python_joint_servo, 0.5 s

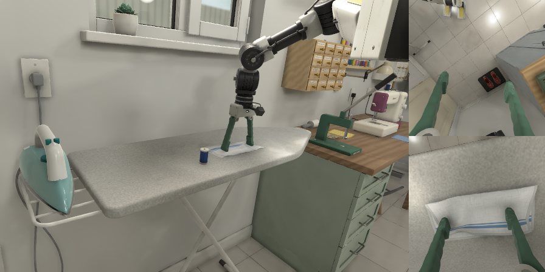R joints 26 104 -32 97 -55 11 142, 339 -718 892, 0 0 -100, 71 70 0, 124. L joints -5 137 38 110 -71 33 144, 507 402 1149, 0 0 -100, 0 100 0, 124. Torso joints 451. Camera 405 237 1222, 7 -95 -31, -99 -10 9
right.servo_j([0.447, 1.822, -0.551, 1.687, -0.959, 0.186, 2.473])
right.gripper.move(0.124)
left.servo_j([-0.087, 2.385, 0.666, 1.924, -1.234, 0.582, 2.517])
left.gripper.move(0.124)
torso.move(0.451)

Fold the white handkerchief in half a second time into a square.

right.servo_j([0.430, 1.837, -0.578, 1.700, -0.911, 0.189, 2.298])
left.servo_j([-0.087, 2.388, 0.668, 1.923, -1.234, 0.584, 2.519])
